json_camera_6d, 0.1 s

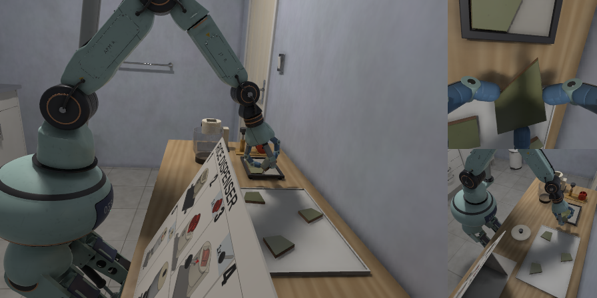R 149 51 945, 34 87 36, 90 -19 -40, 47, tips 0 -34 137, 27 15 133, -27 15 133. Base. Camera 419, 7 -95 -32
{"arm": {"position": [0.149, 0.051, 0.945], "rotation": [0.280, -0.461, 0.842, 0.896, -0.190, -0.401], "gripper": 0.047, "thumb": [0.000, -0.034, 0.137], "index": [0.027, 0.015, 0.133], "middle": [-0.027, 0.015, 0.133]}, "base": [0.000, 0.000, 0.000]}

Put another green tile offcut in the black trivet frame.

{"arm": {"position": [0.156, 0.040, 0.993], "rotation": [-0.016, -0.392, 0.920, 0.953, -0.283, -0.104], "gripper": 0.032, "thumb": [0.000, -0.030, 0.136], "index": [0.024, 0.013, 0.132], "middle": [-0.024, 0.012, 0.132]}, "base": [0.000, 0.000, 0.000]}
